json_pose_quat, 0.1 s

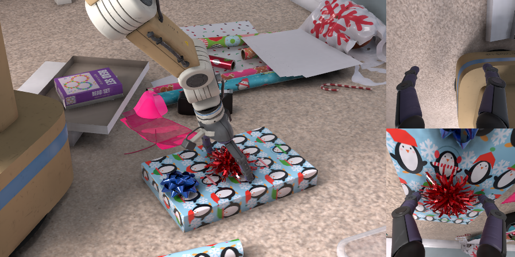R 318 -575 65, 28 -17 -95, 53 85 0, 118, tips 0 -69 146, 0 66 147. L 292 279 283, 0 0 -100, 0 -100 0, 126, tips 0 75 146, 0 -74 147. Camera -737 -899 828, 80 31 -52, 35 -94 -2
{"right": {"position": [0.318, -0.575, 0.065], "rotation": [0.158, 0.271, 0.948, -0.044], "gripper": 0.118, "thumb": [0.000, -0.069, 0.146], "index": [0.000, 0.066, 0.147]}, "left": {"position": [0.292, 0.279, 0.283], "rotation": [0.000, 1.000, 0.000, 0.000], "gripper": 0.126, "thumb": [0.000, 0.075, 0.146], "index": [0.000, -0.074, 0.147]}}

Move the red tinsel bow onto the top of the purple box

{"right": {"gripper": 0.102, "thumb": [0.000, -0.059, 0.148], "index": [0.000, 0.054, 0.149]}}
